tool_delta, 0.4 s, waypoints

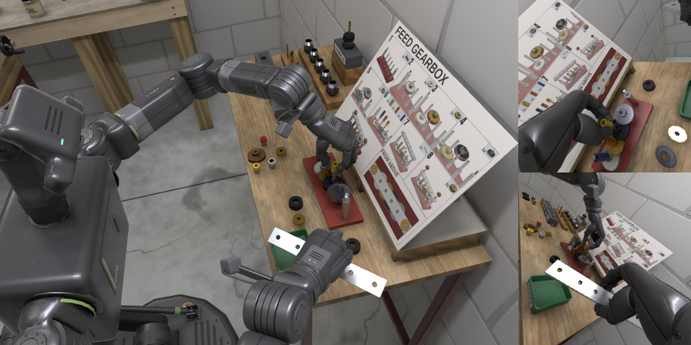R 54 644 352, 20 93 31, 51 -37 77, 26, tips 15 25 124, 24 66 126, 6 67 125, -10 43 56, -22 42 51. L 107 671 603, 0 100 0, -93 0 36, 6, tips 14 -35 124, 24 -55 125, 6 -58 125, -10 -43 56, -22 -42 51. Base. Camera 782, -8 74 66, 99 10 0

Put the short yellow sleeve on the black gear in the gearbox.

R500500499500500500485t502525492i499488497m500491497r500500500l500500500 L500500504500500500494t502488497i498506498m500506498r500501500l500500500 B500500500
